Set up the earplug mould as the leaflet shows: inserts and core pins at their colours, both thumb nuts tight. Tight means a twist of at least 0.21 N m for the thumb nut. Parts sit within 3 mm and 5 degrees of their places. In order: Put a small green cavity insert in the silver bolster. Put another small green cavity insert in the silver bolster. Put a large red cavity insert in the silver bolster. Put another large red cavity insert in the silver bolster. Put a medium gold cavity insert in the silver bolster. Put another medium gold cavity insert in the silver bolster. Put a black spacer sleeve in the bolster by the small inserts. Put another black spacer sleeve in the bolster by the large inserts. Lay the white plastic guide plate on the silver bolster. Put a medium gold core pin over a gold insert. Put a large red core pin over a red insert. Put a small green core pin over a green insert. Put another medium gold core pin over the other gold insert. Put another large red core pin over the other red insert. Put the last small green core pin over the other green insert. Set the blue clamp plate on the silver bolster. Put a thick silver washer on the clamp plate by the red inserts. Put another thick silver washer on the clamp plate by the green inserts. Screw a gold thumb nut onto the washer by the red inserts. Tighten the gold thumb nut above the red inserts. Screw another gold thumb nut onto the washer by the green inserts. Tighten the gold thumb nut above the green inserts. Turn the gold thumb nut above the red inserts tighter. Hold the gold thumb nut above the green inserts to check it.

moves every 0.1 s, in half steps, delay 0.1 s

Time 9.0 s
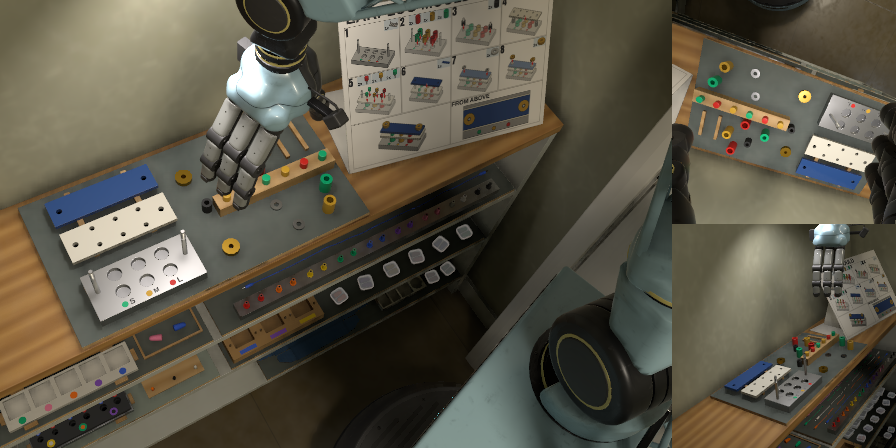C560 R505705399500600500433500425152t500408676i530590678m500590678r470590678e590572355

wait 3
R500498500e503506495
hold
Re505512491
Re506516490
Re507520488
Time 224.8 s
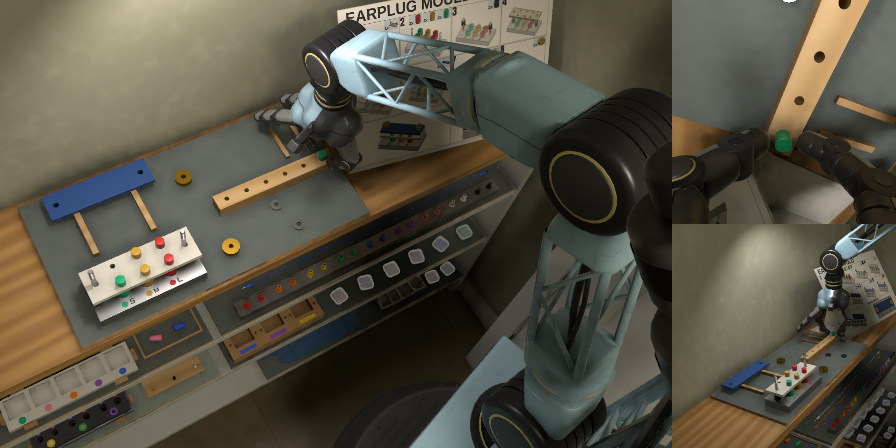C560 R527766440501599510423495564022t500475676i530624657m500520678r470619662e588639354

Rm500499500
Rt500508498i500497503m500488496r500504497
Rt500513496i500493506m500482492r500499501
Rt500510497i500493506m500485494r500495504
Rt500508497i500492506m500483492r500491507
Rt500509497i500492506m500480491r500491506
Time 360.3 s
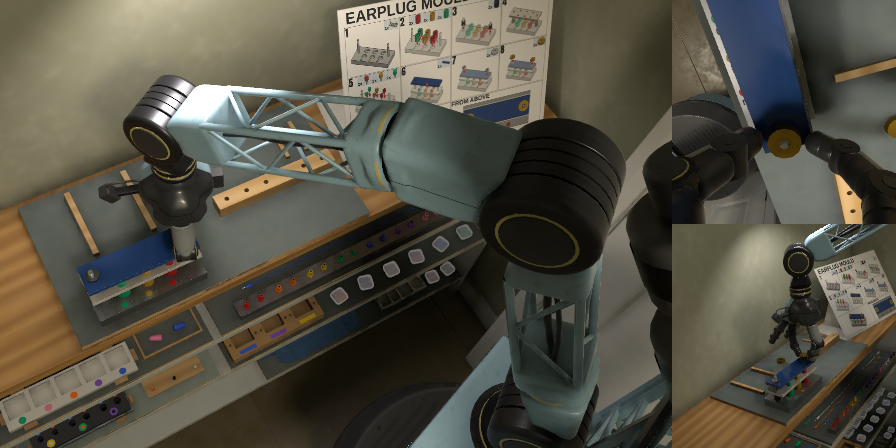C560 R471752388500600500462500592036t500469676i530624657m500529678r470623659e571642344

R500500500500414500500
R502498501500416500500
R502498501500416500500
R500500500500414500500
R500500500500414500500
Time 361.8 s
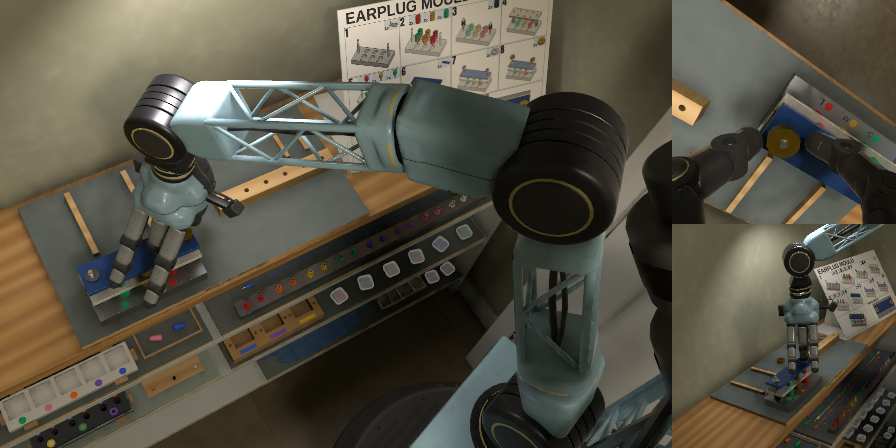C560 R472752389500600500469500405036t500469676i530625657m500529678r470623659e574642353

R502500501500414500500
R500500500500414500500
R500500500500414500500
R499500502500414500500
R500500500500414500500
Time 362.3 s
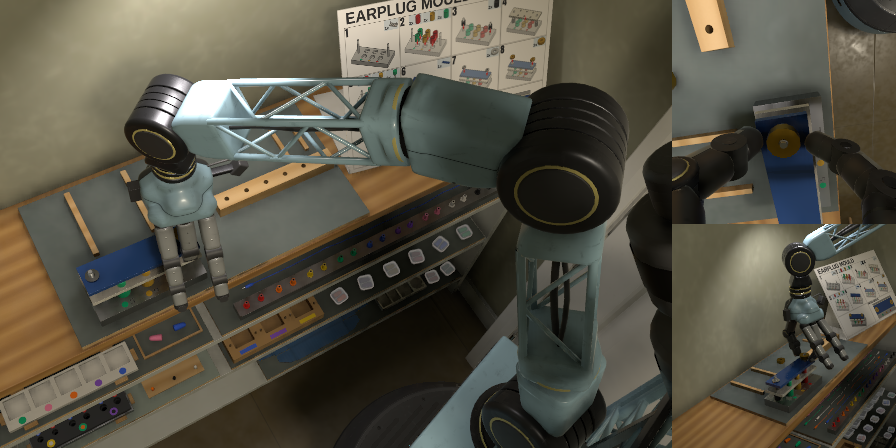C560 R472752389500600500548500412036t500469676i530625657m500529678r470623659e576643357

R500500500500420500500
R500500500500434500500
R500500500500454500500
R502500501500478500500
hold
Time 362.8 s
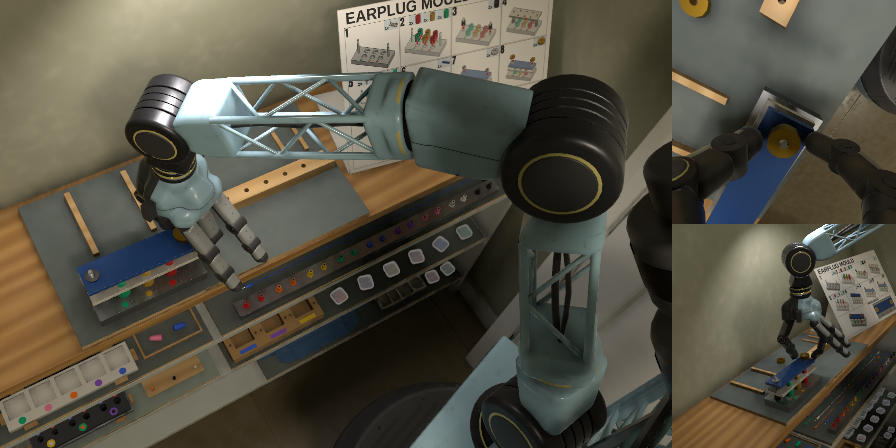C560 R472752389500600500586500448036t500469676i530625657m500529678r470623659e577644360

hold
Rt500501500m500499500r500502498
Rt500505500m500495500
hold
Rt500505500m500495500
Rt500501500m500498500
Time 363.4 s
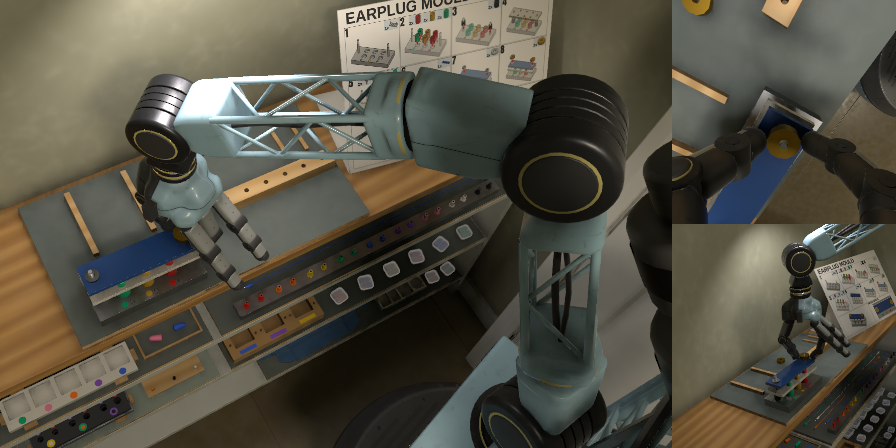C560 R472752389500600500585500448028t500473676i530625657m500524678r470622659e577643360

Rt500504499i500498502m500494498r500501499
Rt500507498i500493506m500489496r500497502
Rt500509497m500486495r500493505
Ri500493506r500492506
Rt500510497i500492506m500486496r500495504
R500498500500502500500i500492506r500498501
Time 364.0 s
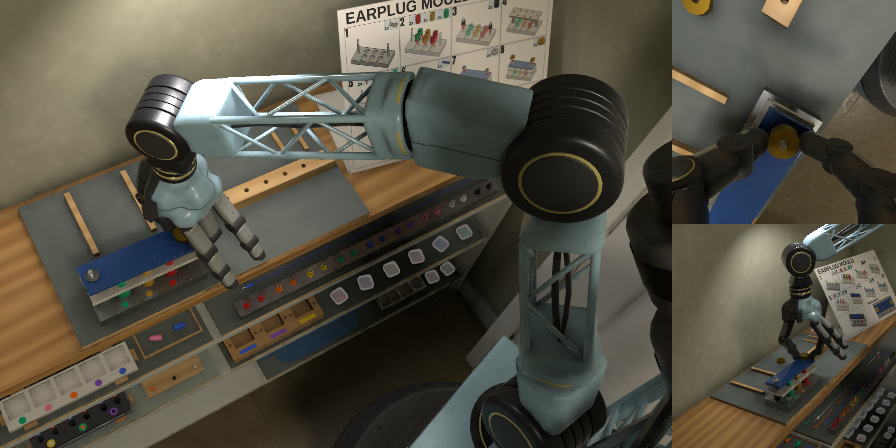C560 R472752389500600500585500448025t500474676i530616664m500523678r470609670e577643360

R500498500500530500500i500492506
R500498500500564500500i500492505m500486495r500499500
R500498500500582500500r500495503
R500498500500586500500i500497502r500493504
R500498500500582500500i500496502r500493504
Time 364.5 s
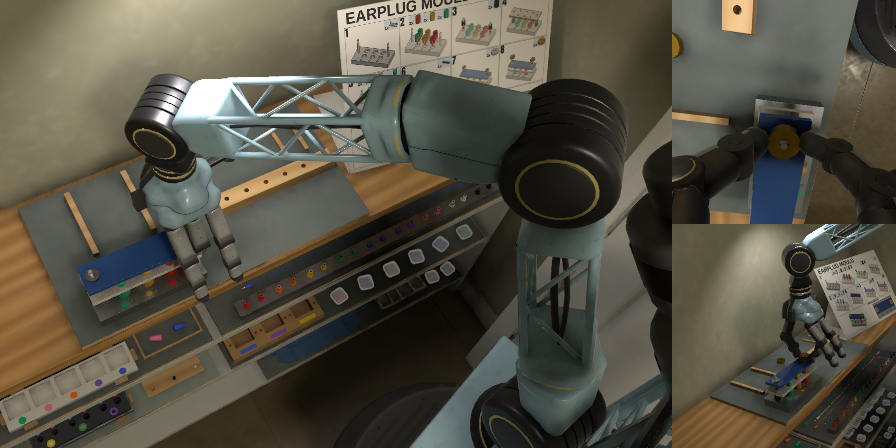C560 R472752389501600500545500411025t500475676i530606671m500523678r470605672e576643357

R500500500500552500500
Ri500498501r500496502
Ri500497501r500496502
hold
hold
Ri500496502r500498501
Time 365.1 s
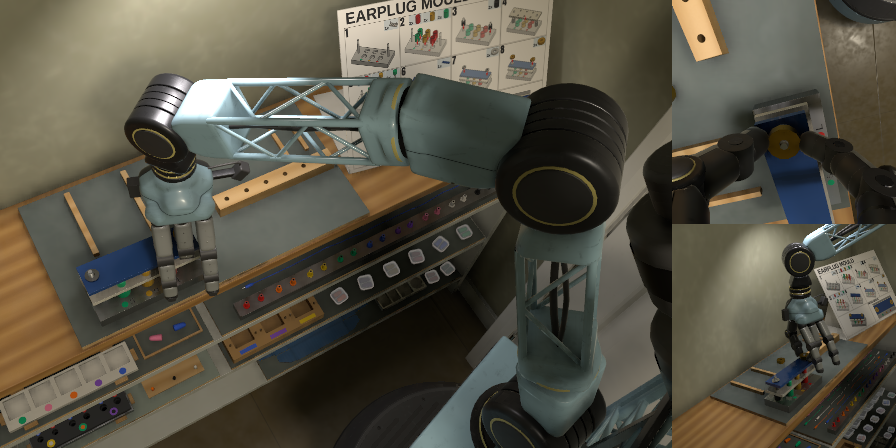C560 R472752389501600500524500403025t500475676i530600674m500523678r470598675e575643356

Ri500495502
R500498500
hold
R500498500500518500500
R500498500502552501500
R500498500502576501500
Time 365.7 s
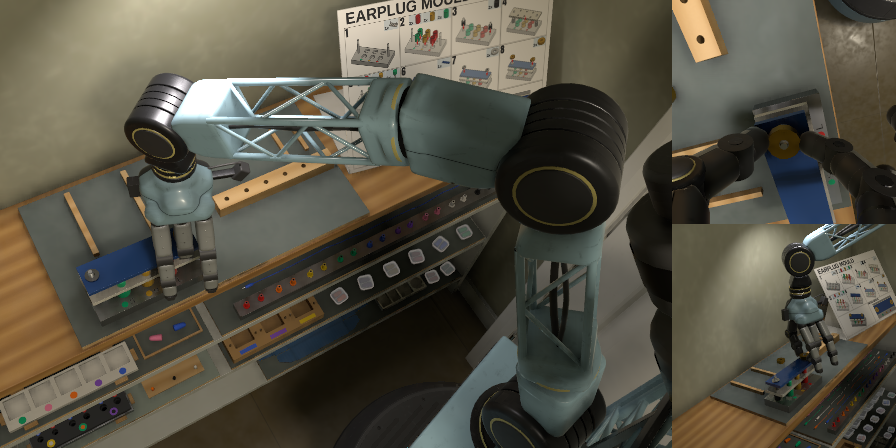C560 R472752389501600500514500401025t500475676i530595676m500523678r470597676e575643355

R500498500500586500500
R500498500500588500500
R500498500500564500500
R500498500500528500500
R500498500500506500500
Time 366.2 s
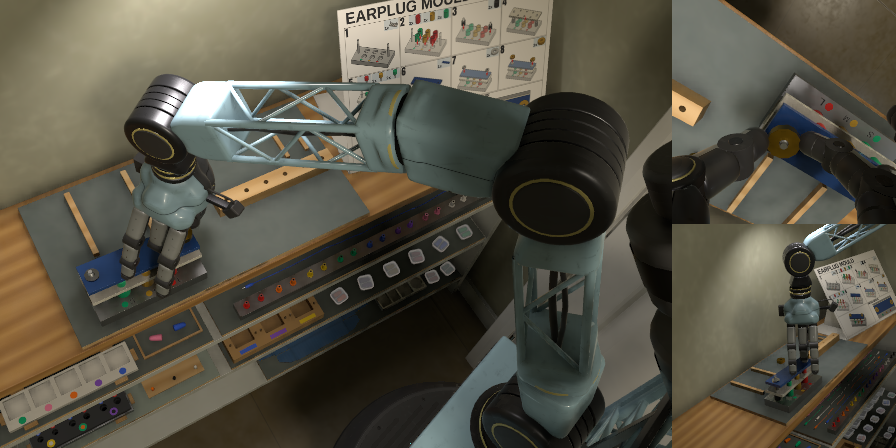C560 R472752389500600500449500414025t500475676i530595676m500523678r470597676e574642352

hold
hold
hold
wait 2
R500498500500536500500
R500498500500574500500
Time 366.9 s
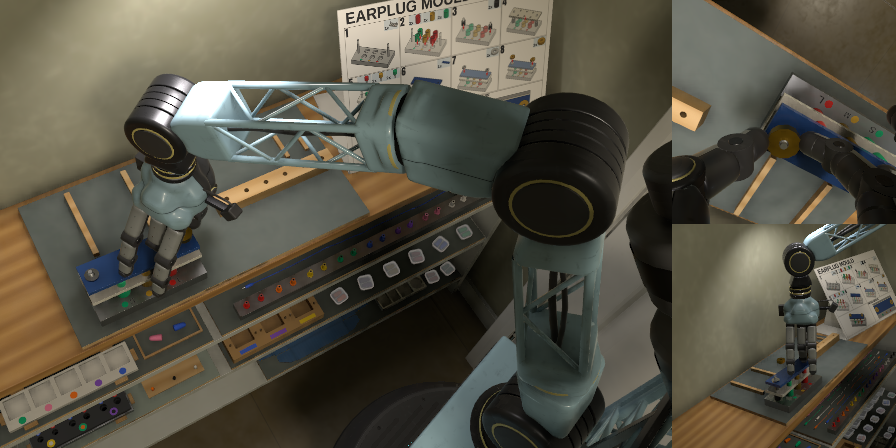C560 R472752389500600500440500420025t500475676i530595676m500523678r470597676e574642352

R500498500500586500500
R500498500500584500500
R500498500500576500500
R500498500500546500500
R500498500500516500500
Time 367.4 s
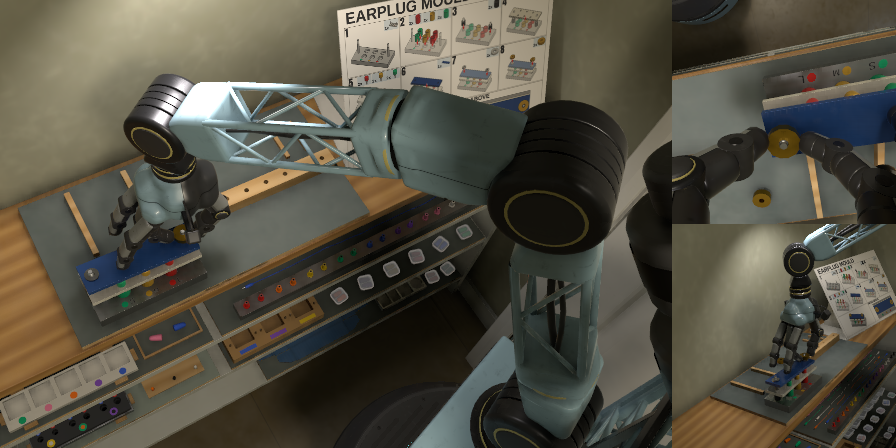C560 R472752388500600499403500476025t500475676i530595676m500523678r470597676e573642349

hold
hold
hold
hold
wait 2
R500498500500534500500
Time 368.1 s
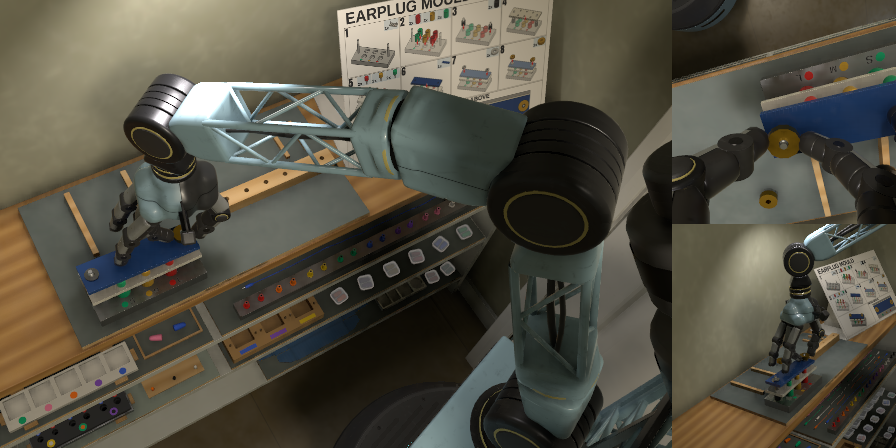C560 R472752388500600499403500476025t500475676i530595676m500523678r470597676e573642349

R500498500500570500500
R500498500500584500500
R500498500500584500500
R502498501500578500500
R502498501500548500500
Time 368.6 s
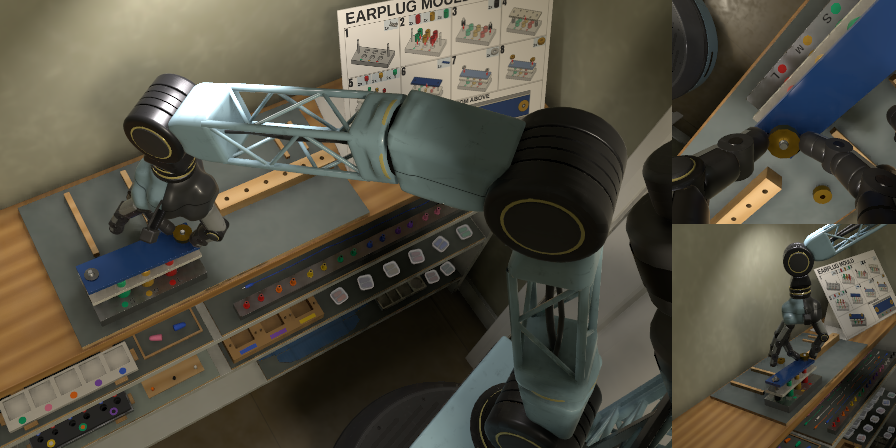C560 R472752388500600499411500546025t500475676i530595676m500523678r470597676e572642347

R500498500500516500500
R500498500500502500500
hold
hold
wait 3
R500498500500536500500
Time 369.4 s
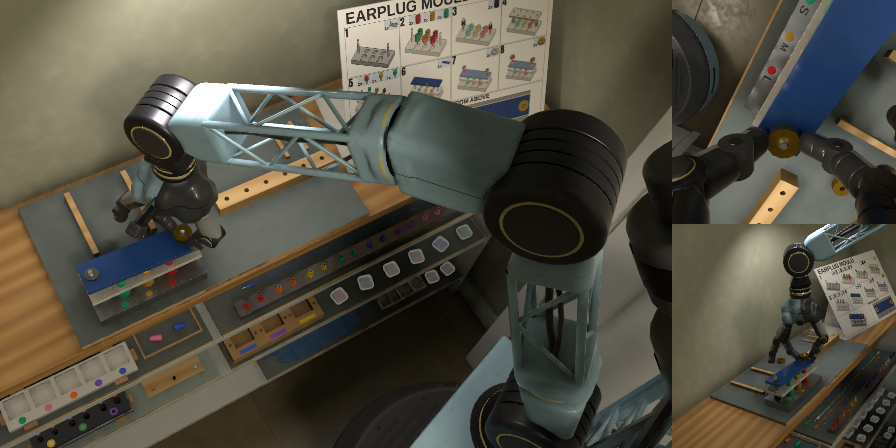C560 R472752388500600499415500552024t500475676i530595676m500523678r470597676e572642346

R500498500500570500500
R500498500500582500500
R502498501500584500500
R500498500500578500500
R500498500500548500500
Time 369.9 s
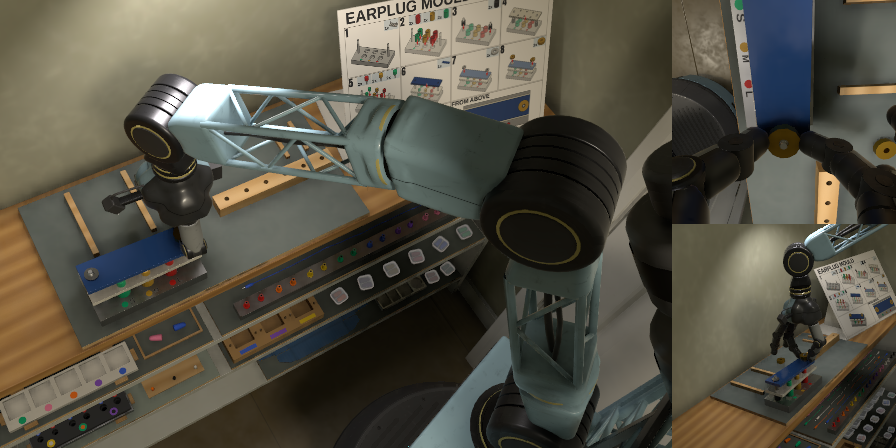C560 R471752389499600500469500595024t500475676i530595676m500522678r470597676e571642344

R500498500500518500500
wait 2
Rt500511496m500484494r500499500
Rt500512496m500483494
Rm500482494r500499500
R501498498500506500500r500499500
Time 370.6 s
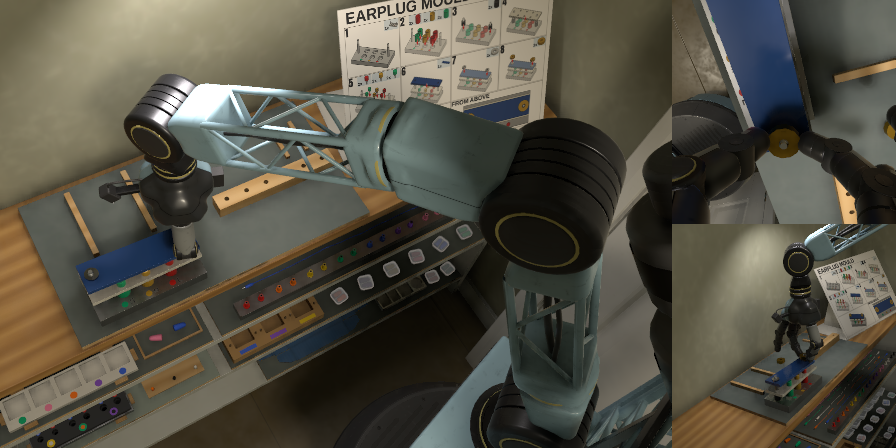C560 R471752389499600500477500597023t500475676i530595676m500522678r470596676e570642344

R501498498500534500500
R500498500500564500500t500511496m500483494
R500498500500554500500m500484494
Rt500510497m500485495
R500498500500504500500t500509497
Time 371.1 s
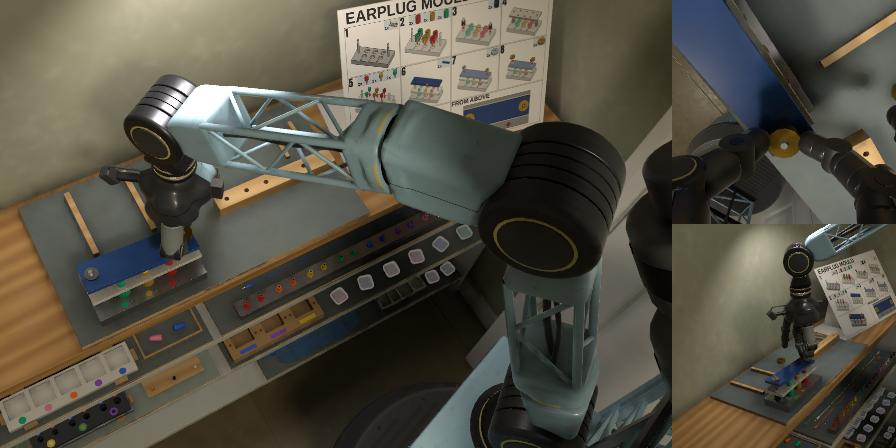C560 R471752389499600500511500599023t500476675i530595676m500522678r470595676e570642342

Rm500486495
hold
R500498500500482500500
R500498500500460500500
R502498501500440500500
R502498501498424499500
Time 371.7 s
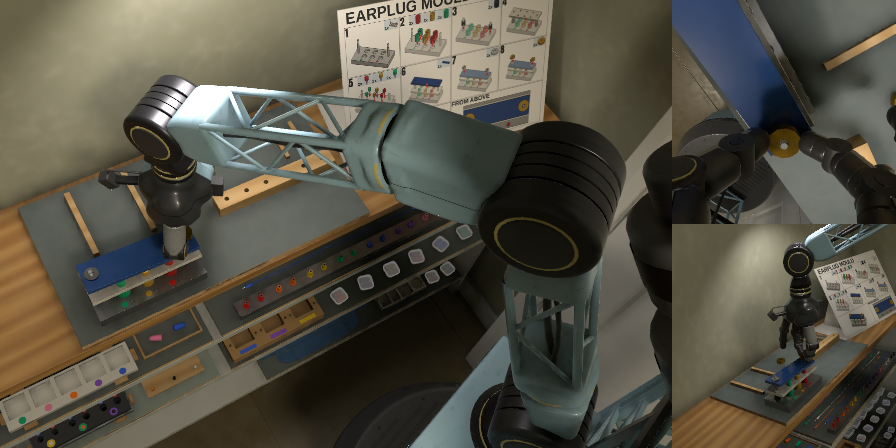C560 R471752389499600500491500600023t500476676i530595676m500522678r470595676e570642343

R500498500498414499500
R500498500500414500500
R500498500500414500500
R500498500500414500500
R502498501500414500500
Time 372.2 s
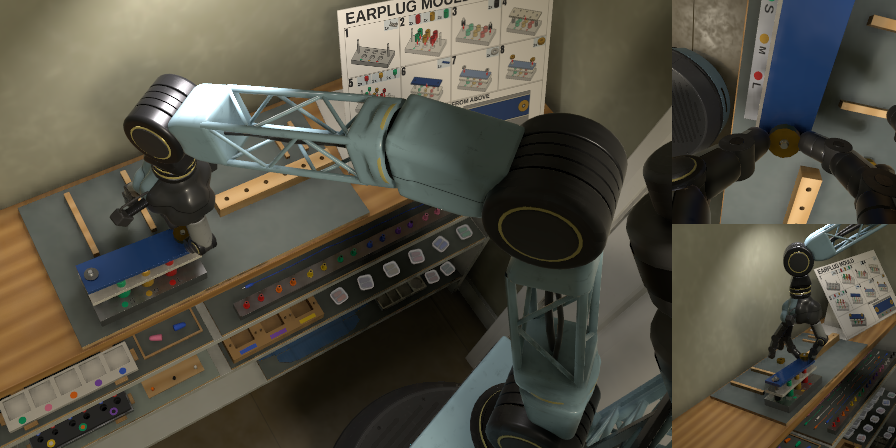C560 R472752388500600500423500564023t500476676i530595676m500522678r470595676e571642346

R500498500500414500500
R500498500500414500500
R502498501500414500500
R500498500500414500500
R500498500500414500500
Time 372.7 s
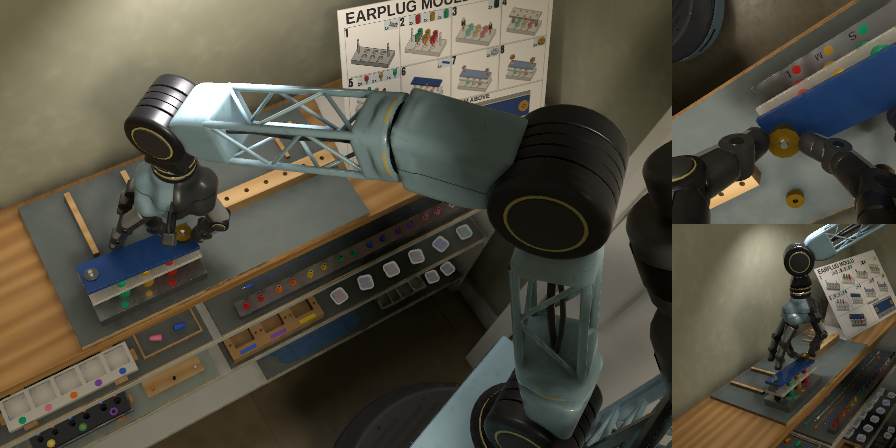C560 R472752388500600500401500488023t500476676i530595676m500522678r470595676e573642349

R500498500500414500500
R500498500500414500500
R500498500500414500500
R500498500500414500500
R500498500500414500500
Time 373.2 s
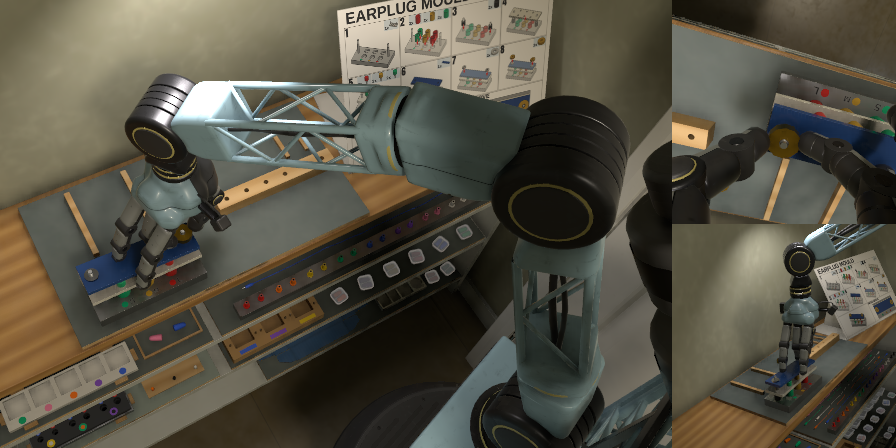C560 R472752389500600500440500420023t500476676i530595676m500522678r470595676e574642352

R500498500500414500500
R500498500500414500500
R500500500500414500500
R500500500500414500500
R500498500500414500500
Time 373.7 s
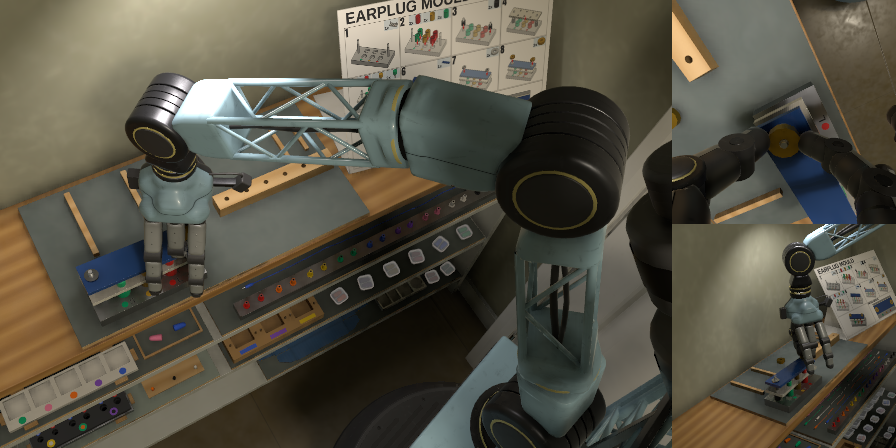C560 R472752389500600500517500401023t500476676i530595676m500522678r470595676e575643356

R500498500500414500500
R500498500500416500500
R500498500500426500500
R500498500502442501500
R500498500502466501500
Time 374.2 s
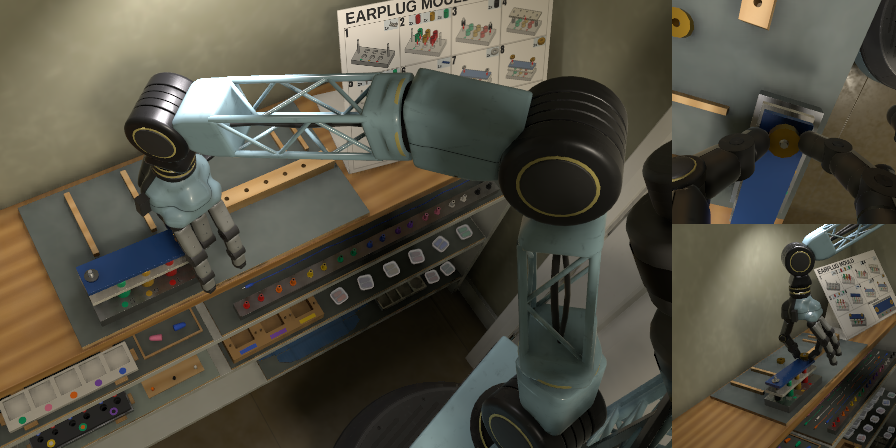C560 R472752389501600500580500439023t500476676i530595676m500522678r470595676e577643359

R501498498500486500500
hold
hold
hold
hold
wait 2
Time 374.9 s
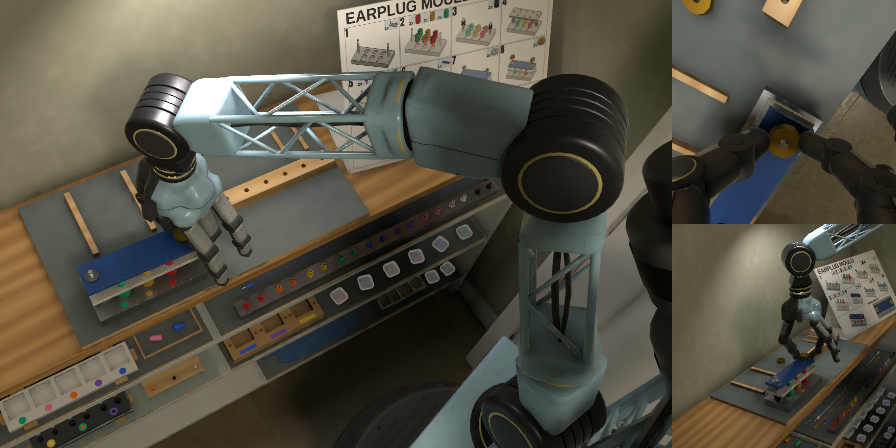C560 R472752389500600500585500448024t500475676i530595676m500523678r470595676e577643360

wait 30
Rt500505499m500493498
Rt500499500m500499500
Rm500501500
hold
Rt500500499m500501500
Rt500499500m500501500
Rt500495500i500502499m500505500r500502499
Rt500495500i500515492r500515492
Ri500517491r500517491
Rt500498500i500516490r500517490
